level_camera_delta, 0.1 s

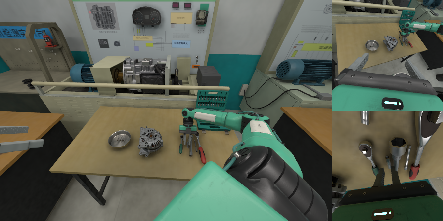R 145 704 549, -3 87 -50, 100 -1 -7, 20. L -390 281 241, 46 61 64, 85 -11 -51, 110. Camera 736, 0 61 79, 100 0 0

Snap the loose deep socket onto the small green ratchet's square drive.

R507523497500500500502 L502501504500500500500
